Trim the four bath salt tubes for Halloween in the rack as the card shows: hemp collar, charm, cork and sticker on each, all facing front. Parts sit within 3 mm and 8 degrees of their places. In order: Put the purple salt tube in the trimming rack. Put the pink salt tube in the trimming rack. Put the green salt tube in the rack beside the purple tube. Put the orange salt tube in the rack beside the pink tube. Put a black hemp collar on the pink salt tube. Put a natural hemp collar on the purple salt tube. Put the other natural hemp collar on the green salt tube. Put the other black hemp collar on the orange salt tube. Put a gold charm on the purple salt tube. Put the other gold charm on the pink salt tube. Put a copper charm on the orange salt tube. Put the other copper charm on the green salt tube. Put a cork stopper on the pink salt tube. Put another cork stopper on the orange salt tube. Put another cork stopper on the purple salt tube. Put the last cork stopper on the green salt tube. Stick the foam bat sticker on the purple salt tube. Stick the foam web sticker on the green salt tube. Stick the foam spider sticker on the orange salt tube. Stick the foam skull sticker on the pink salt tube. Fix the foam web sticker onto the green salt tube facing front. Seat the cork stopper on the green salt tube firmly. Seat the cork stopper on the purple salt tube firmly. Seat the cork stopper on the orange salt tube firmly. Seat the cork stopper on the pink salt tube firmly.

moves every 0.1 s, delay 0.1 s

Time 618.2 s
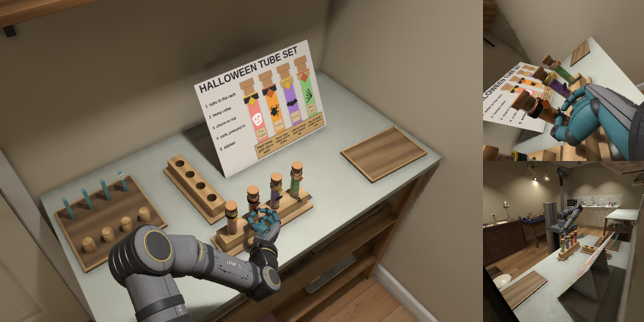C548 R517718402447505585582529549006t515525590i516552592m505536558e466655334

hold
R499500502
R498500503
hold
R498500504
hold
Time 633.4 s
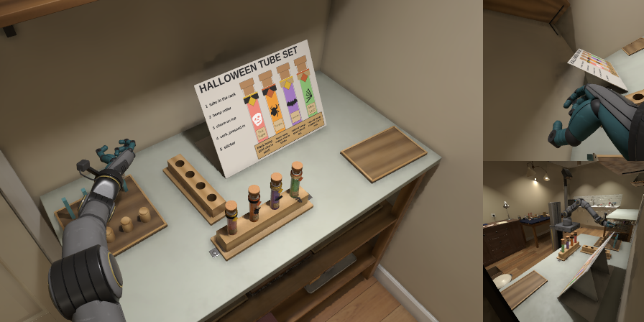C548 R425687432444511582583506555017t514518591i514560592m505536562e451641316

hold
R501497500
R501496500
hold
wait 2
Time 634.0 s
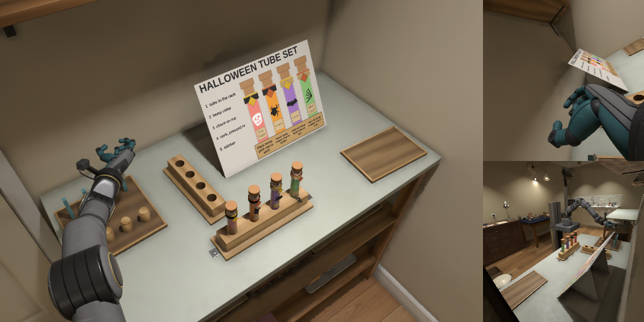C548 R425686432444511582583506555017t514518591i514560592m505536562e452641316

R501501500
R501511499t500499500i500502500
R502525498
R503543497
R504556497
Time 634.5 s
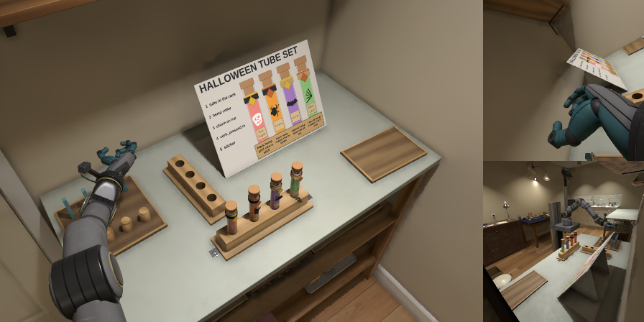C548 R425688432444511582583506555019t514518591i514561592m505536562e451642317

R503564498
R501566499
R499558501
R498547503
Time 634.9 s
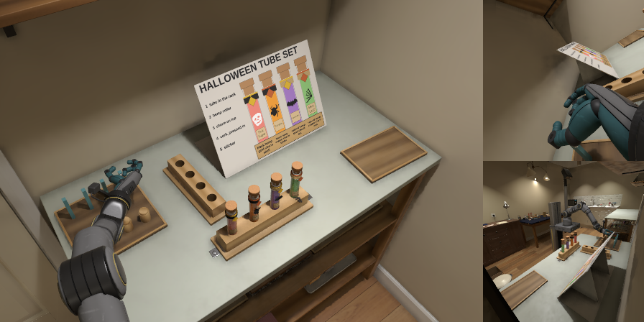C548 R426708431444511582583506555019t514517591i514562592m505536562e450651321

R498530503
R499516502
hold
hold
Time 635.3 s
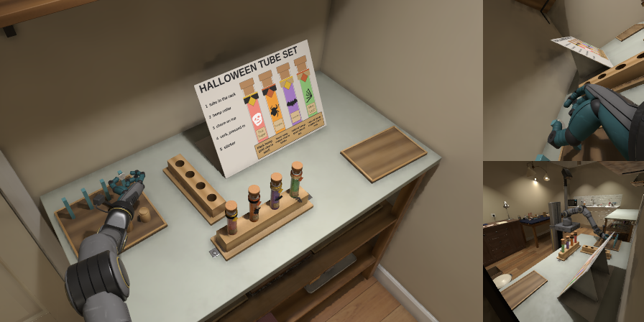C548 R425718432444511582583506555019t514517591i514562592m505536562e449660325

hold
R500500500
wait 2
R500501500
hold
R500501500
hold
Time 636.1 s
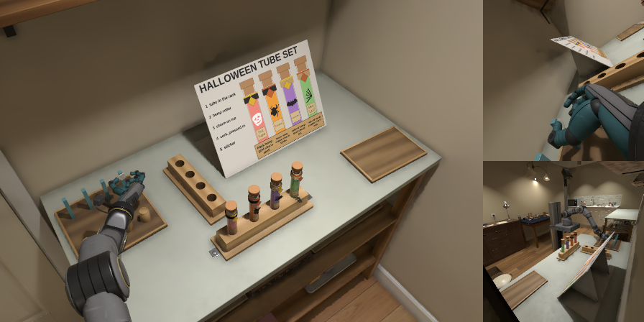C548 R425718432444511582583506555019t514517591i514562592m505536562e449661325

hold
R497504504
R494508508
R491512511
R491511512
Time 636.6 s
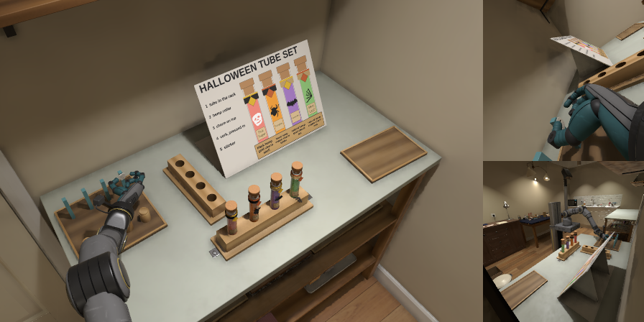C548 R424719432444511582583506555019t514517591i514562592m505536562e448663325

R493509509
hold
hold
hold
